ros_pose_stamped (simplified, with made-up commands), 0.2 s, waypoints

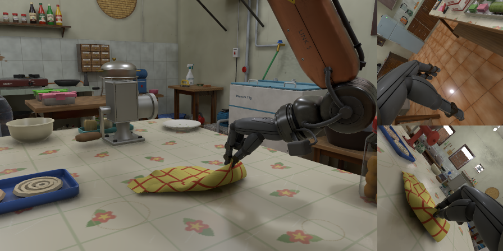R 74 -546 52, 14 -42 -90, 28 -85 44, 0, tips 8 40 104, 14 44 105, 5 38 53, -8 36 47. L 614 -6 243, 0 0 -100, -100 0 0, 81, tips 13 10 103, 18 -89 104, 3 -89 105, -11 -90 102. Camera 437 -160 232, -56 -80 -21, -82 57 1
right_pose: {position: {x: 0.0735, y: -0.5462, z: 0.0522}, orientation: {x: 0.962, y: 0.153, z: 0.035, w: 0.225}}
right_gripper: {position: 0.0000}
right_thumb: {thumb_x: 0.0081, thumb_y: 0.0397, thumb_z: 0.1040}
right_index: {index_x: 0.0144, index_y: 0.0435, index_z: 0.1055}
right_middle: {middle_x: 0.0051, middle_y: 0.0383, middle_z: 0.0529}
right_ring: {ring_x: -0.0083, ring_y: 0.0360, ring_z: 0.0467}
left_pose: {position: {x: 0.6140, y: -0.0060, z: 0.2426}, orientation: {x: 0.707, y: -0.707, z: 0.000, w: 0.000}}
left_gripper: {position: 0.0806}
left_thumb: {thumb_x: 0.0126, thumb_y: 0.0103, thumb_z: 0.1033}
left_index: {index_x: 0.0178, index_y: -0.0890, index_z: 0.1043}
left_middle: {middle_x: 0.0034, middle_y: -0.0895, middle_z: 0.1053}
left_ring: {ring_x: -0.0106, ring_y: -0.0901, ring_z: 0.1021}

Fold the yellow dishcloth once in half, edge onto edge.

right_pose: {position: {x: 0.0732, y: -0.5443, z: 0.0508}, orientation: {x: 0.963, y: 0.151, z: 0.034, w: 0.221}}
right_thumb: {thumb_x: 0.0196, thumb_y: 0.0807, thumb_z: 0.0758}
right_index: {index_x: 0.0241, index_y: 0.0035, index_z: 0.0742}
right_middle: {middle_x: 0.0051, middle_y: 0.0380, middle_z: 0.0530}
right_ring: {ring_x: -0.0083, ring_y: 0.0352, ring_z: 0.0474}
left_pose: {position: {x: 0.6140, y: -0.0061, z: 0.2427}, orientation: {x: 0.707, y: -0.707, z: 0.000, w: 0.000}}
